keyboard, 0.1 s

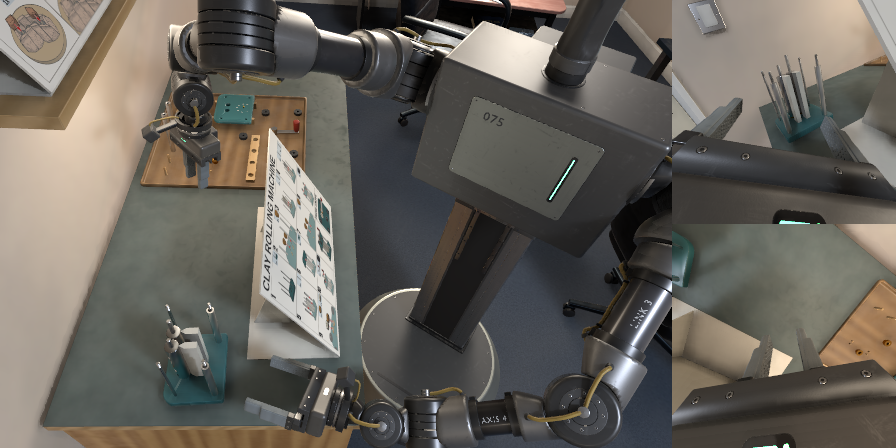R -252 717 709, -10 99 -9, -71 -1 70, 34. L -68 799 297, -95 0 30, 26 50 83, 110. Base. Camera 920, 5 77 64, 100 -7 0

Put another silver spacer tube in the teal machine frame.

R> a7 f2 w20 e3 j1 x3
